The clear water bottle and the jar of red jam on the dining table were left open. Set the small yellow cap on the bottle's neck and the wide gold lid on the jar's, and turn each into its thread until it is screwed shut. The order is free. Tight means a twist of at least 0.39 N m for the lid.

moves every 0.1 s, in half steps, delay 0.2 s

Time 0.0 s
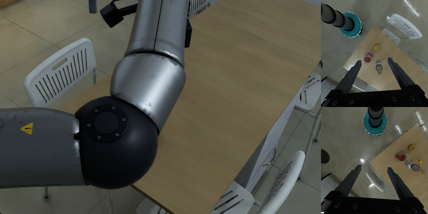C543 R508607369500600499485501599080e495569307 L466610452499600500484500599080e407578466

hold
R500504500 L500504500
R500514500e500514500 L500514500e500514500
R500526500e500528500 L500526500e502530499
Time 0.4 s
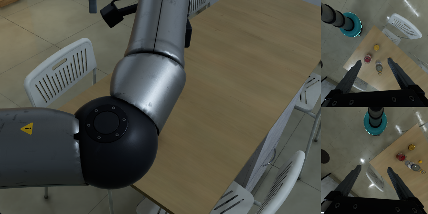C543 R508608369500600499485501599080e495569307 L467610452499600500484500599080e407577466

R500538500e500536500 L500538500e497532500
R500546500e500540497 L500546500e490526500
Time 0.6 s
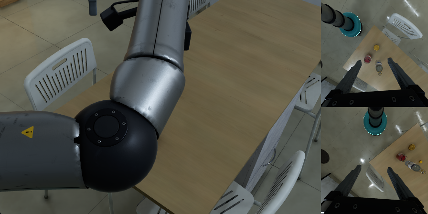C543 R508611369500600499485501599080e495572307 L467613452499600500484500599080e407581466

R500544500e499540498 L500542500e493530500
R500540500e500540500 L500540500e497536500
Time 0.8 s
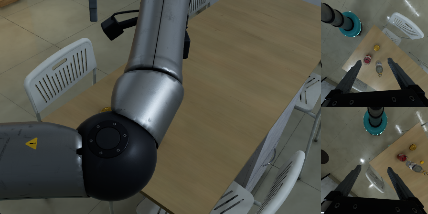C543 R508616369500600499485501599080e495576306 L466618452499600500484500599080e406583466

R500540500e500542500 L500542500e500542500
R500540500e500542500 L500542500e500544500
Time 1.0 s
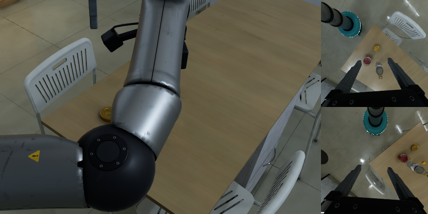C543 R508619369500600499485501599080e495578306 L467621452499600500484500599080e406585466

R500540500e500540500 L500540500e500542500
R500542500e500540500 L500540500e500540500
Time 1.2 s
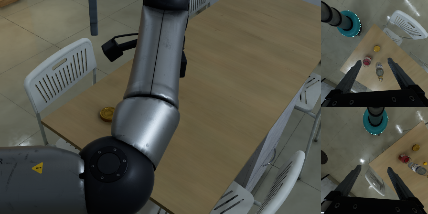C543 R508625369500600499485501599080e495585306 L466627452499600500484500599080e406592466

R500538500e500540500 L500538500e500542500
R500540500e500540500 L500540500e500540500
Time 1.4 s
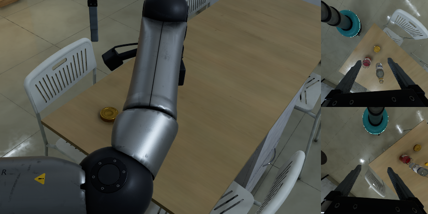C543 R508629369500600499485501599080e495590306 L466631452499600500484500599080e406596466

R500540500e500540500 L500540500e500540500
R500540500e500538500 L498538501e500538500
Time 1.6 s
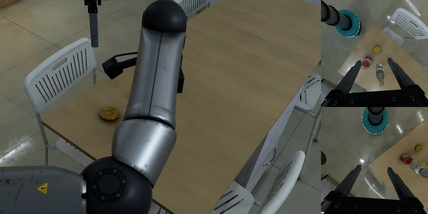C543 R508632369500600499485501599080e495592306 L467634452499600500484500599080e406598466

R500538500e500540500 L500538500e500540500
R500538500e500540500 L500538500e500542500
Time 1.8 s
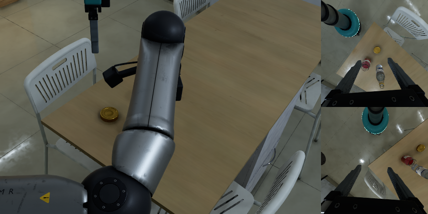C543 R508637369500600499485501599080e495596306 L466639452499600500484500599080e406603466

R500532500e498536501 L500534500e504542499
R500524500e500530503 L500526500e510546500
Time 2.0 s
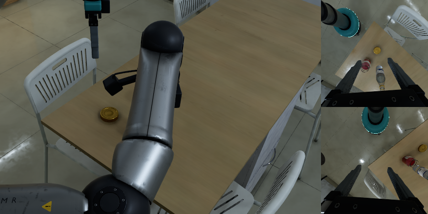C543 R508642369500600499485501599080e495603306 L466644452499600500484500599080e406609466

Le507528500
R500502500
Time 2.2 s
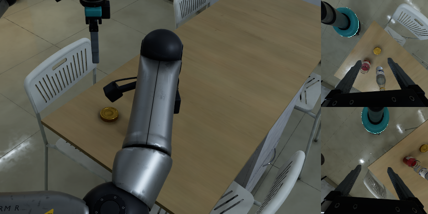C543 R508645369500600499485501599080e495606307 L466647452499600500484500599080e407614466

hold
hold
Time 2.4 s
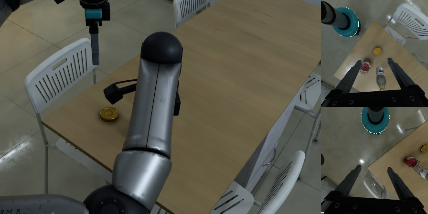C543 R508645369500600499485501599080e495607307 L467647452499600500484500599080e407615466

hold
R499518516503488488500e499492496 L502518503500482500500
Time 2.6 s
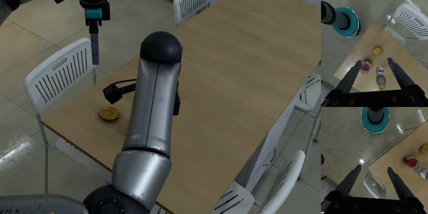C543 R508645369500600499485501599080e495606307 L467647452499600500484500599080e407615466

R498538531507476475500e500496493 L505536504499460498500
R497550542509468468500 L506550505499446498500
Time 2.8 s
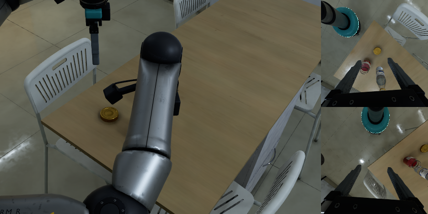C543 R508646370503600500482500598080e495606306 L467648452499600500479500598080e406615466

R497558550512464466500 L509556506500438500500
R497560552515462466500 L512560506500436500500
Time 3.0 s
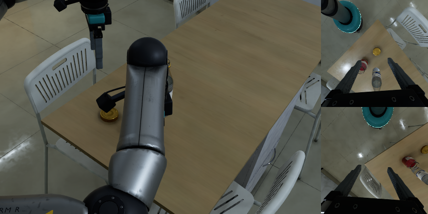C543 R508652374515599504470500595080e495607306 L467654453500600500460500592080e404611466

R493558555518462464500 L512560506499436498500
R492556556522462466500 L509558508499434498500
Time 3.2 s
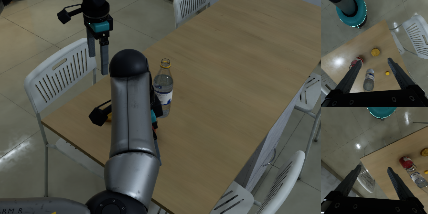C543 R507658380526596512457500590080e495610306 L468660454499600500440500580080e403612466

R490558557523460468500 L510558507500434500500
R490556557525462469500 L510560507500436500500
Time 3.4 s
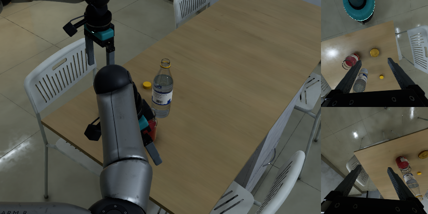C543 R507663385534592521447500585080e495612306 L469665454500600500426500567080e403611466

R488556561527462473500 L510560507500434500500
R486554562530460473500 L510560507500434500500
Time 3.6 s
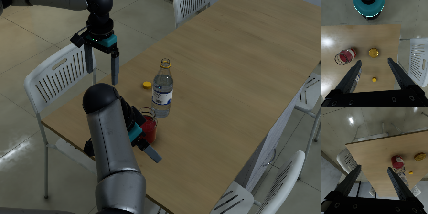C543 R506669391540585534436500576080e495617305 L470671455499600500412500548080e404613466

R488554564531460475500 L512560506500434500500
R488552564533462478500e475586483 L509560506500434500500
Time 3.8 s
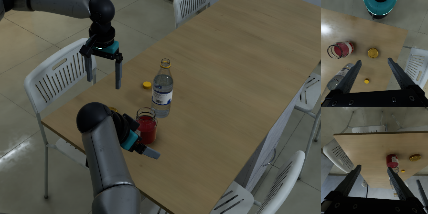C543 R504675398542577548425500566080e494623304 L471678456499600500403500524080e404615466

R486550565533464481500e466596485 L509556506502436499500
R489542556529470486500e448612487 L506548505500448500500
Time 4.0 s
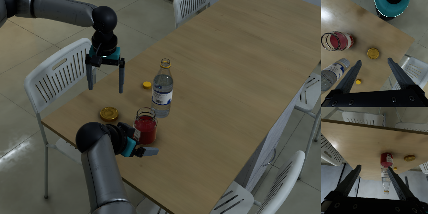C543 R502683406539564566414500551080e491635301 L472686457499600500400499494080e406621465

R495534544524476489500e438608491 L506538505499460498500
R500532537521480492500e447582499 L505534504500464500500
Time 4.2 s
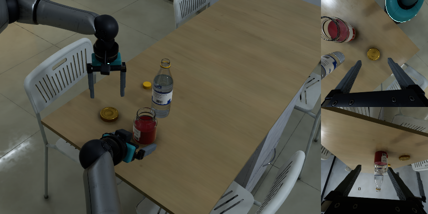C543 R501687413534554577409500540080e486647300 L473692457499600500404499474080e407624465

R499528536520482493500e466548511 L504530502500466500500
R497524532518484494500e479526515 L505526504500470500500
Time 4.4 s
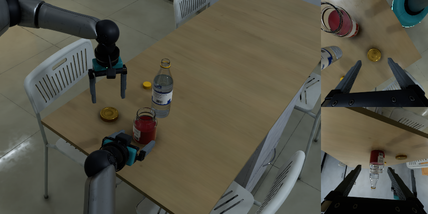C543 R500690416530549582406500535080e483652300 L474694458500600500407500464080e407625465

R496518525514488495500e486518515 L502520503502476499500
R499512516508492497500e493510510 L503512500502486499500
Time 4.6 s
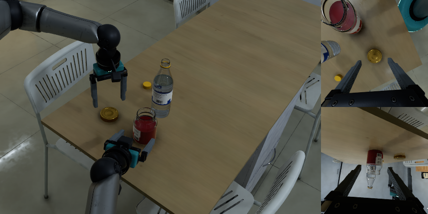C543 R500693421524541588404500527080e478659302 L474698458499600500413499450080e408628464

R500504507 L500506500500494500500
hold
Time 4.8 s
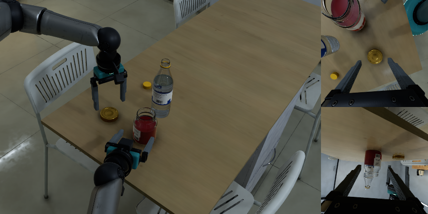C543 R499695423522538590403501523080e477660303 L474700458500600500416500445080e408629464

L500500500
hold
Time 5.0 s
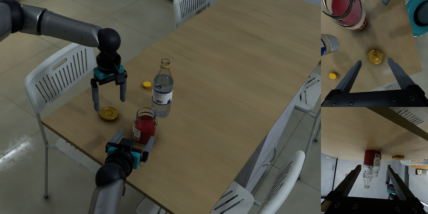C543 R499695423522538590403500523080e477660303 L474700458500600500417500445080e408629464

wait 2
R513510520 L498514501
R524520542 L498530501
R525522564 L497542502
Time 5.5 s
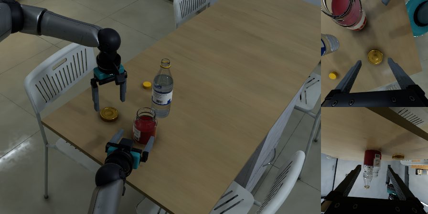C543 R499695423522538590403500523080e477660303 L474700458500600500417500445080e408629464

R524518572 L497546500
R517510567 L497540500
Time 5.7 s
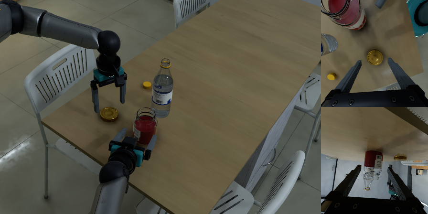C543 R502697427522538590403500523080e478659309 L474703458500600500417500445080e408630464

R513504550500500500500 L500530500
R506500525 L500516500
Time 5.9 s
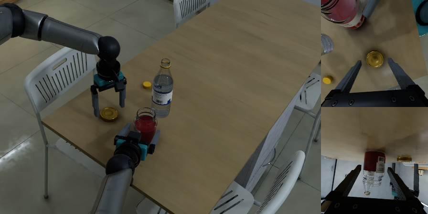C543 R505699435522537590403500523080e478658318 L474708458499600500417500445080e409633463

hold
hold
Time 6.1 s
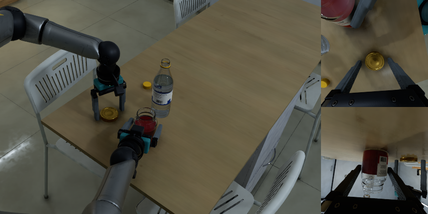C543 R506700442521537590403500523080e477655326 L474712458500600500417500445080e409635462

hold
R500502500500500500460 L500500500500500500460
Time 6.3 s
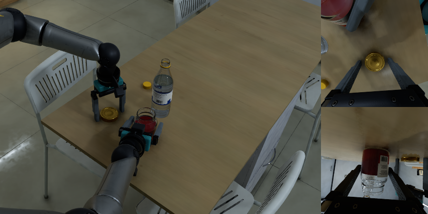C543 R506699442522537590403500523080e477655326 L474712458500600500417500445080e409635462

R500502500500500500460 L500500500500500500460
R500500500500500500460 L500500500500500500460
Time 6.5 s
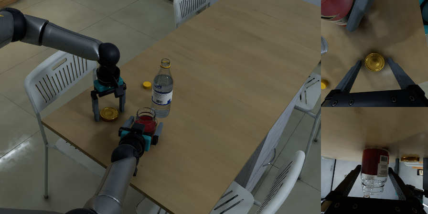C543 R506700442522537590403500523079e477655326 L474712458500600500417500445078e409635462

R500500500500500500460 L500500500500500500460
R500500500500500500490 L500500500500500500460
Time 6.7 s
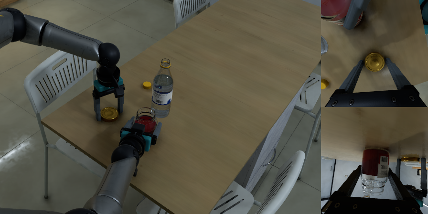C543 R506700442522537590403500523071e477655326 L474712458500600500417500445064e409635462

R500500500500500500490 L500500500500500500490
R500500500500500500490 L500494500500500500490
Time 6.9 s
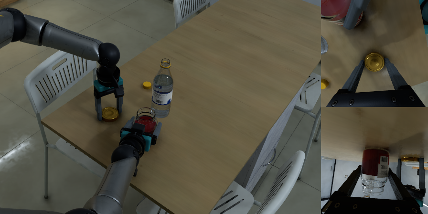C543 R506700442522537590403500523071e477655326 L474712458500600500417500445060e409635462

L502466499500500500490
L502434499
L509408496500498500500
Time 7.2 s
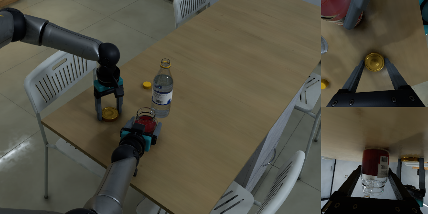C543 R506700442522537590403500523071e477655326 L474711458500600500417500445060e409635462

L519398488
L542404476500498500500
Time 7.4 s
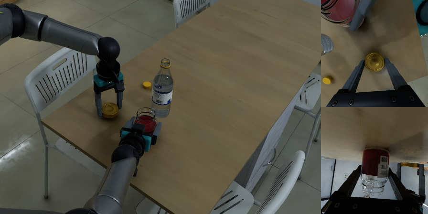C543 R506700442522537590403500523071e477655326 L474702458500600500417500445060e408629464

L563426464498496501500
L584456452
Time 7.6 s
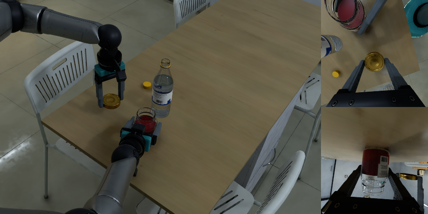C543 R506700442522537590403500523071e477655326 L477691457500600500417500444060e412630464

L591482448500498500500
L574496455e582518469
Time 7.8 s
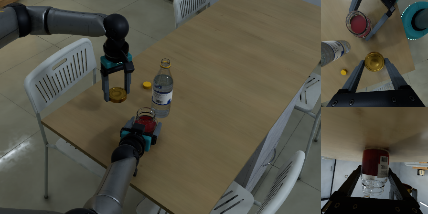C543 R506700442522537590403500523071e477655326 L485684452500600500418500442060e422636460

L549502471502498499500e548496484
L526504485e524494492
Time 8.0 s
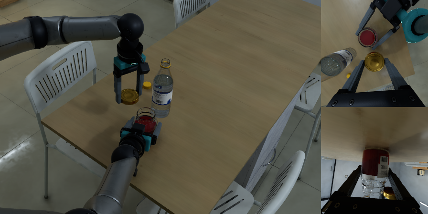C543 R506700442522537590403500523071e477655326 L492683448500600499419499442060e428638458

L514504492
hold
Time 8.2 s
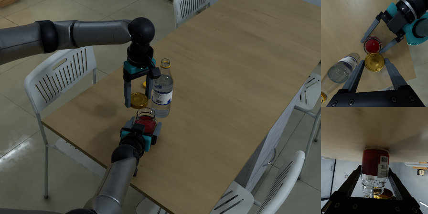C543 R506700442522537590403500523071e477655326 L499683444500600500419500441060e435638456

hold
hold
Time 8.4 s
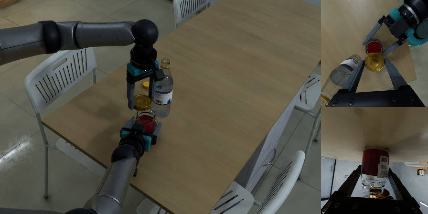C543 R506700442522537590403500523071e477655326 L500683444500600500419500441060e435638455

hold
L500500500
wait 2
L509502486
L516504471
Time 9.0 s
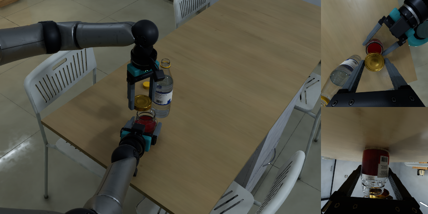C543 R506700442522537590403500523071e477655326 L500683444500600500419500441060e435638455

L517508470
L513510478
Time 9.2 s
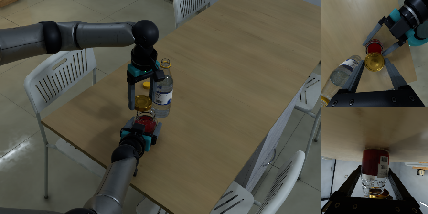C543 R506700442522537590403500523071e477655326 L500684443500600500419500441060e436638455

L508510487
L504510495
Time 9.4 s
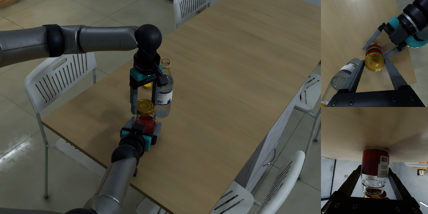C543 R506700442522537590403500523071e477655326 L503685439500600500419500441060e439640453

L500514500
L500518500
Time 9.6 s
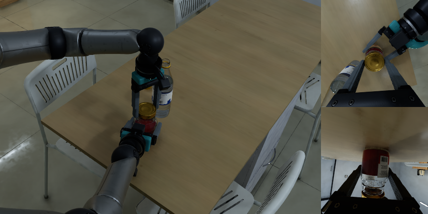C543 R506700442522537590403500523071e477655326 L503686437500600500419500441060e439641452

L500512500
hold
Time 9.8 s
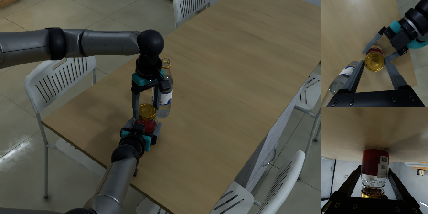C543 R506700442522537590403500523071e477655326 L503687437500600500419500441060e439641452

hold
L500504500500504500500
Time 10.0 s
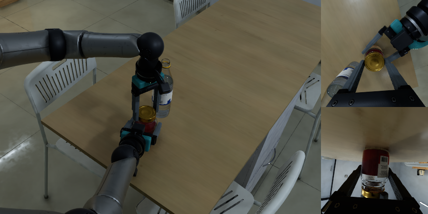C543 R506700442522537590403500523071e477655326 L503688437500600500419500441060e439641452

L500508500500512500500
L500510500500536500500
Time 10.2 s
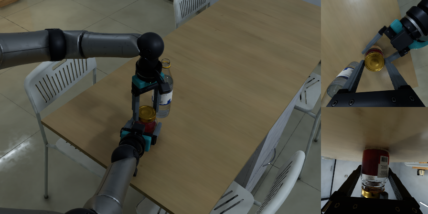C543 R506700442522537590403500523071e477655326 L503688437500600500419500442060e439641452

L500510500500564500500
L500510500500588500500
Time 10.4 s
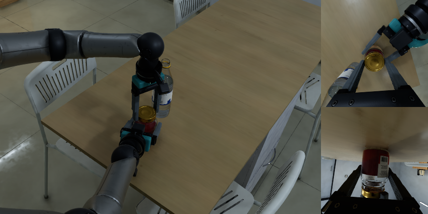C543 R506700442522537590403500523071e477655326 L503688437500600500415500447060e439641452

L500510500500600500500
L500510500500608500500
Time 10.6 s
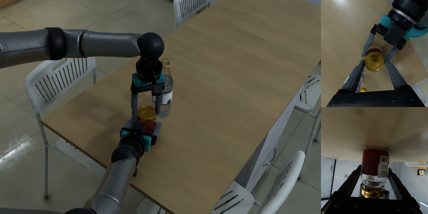C543 R506700442522537590403500523071e477655326 L503688437500600500402500480060e439640452

L500510500502608499500
L498510501502608499500
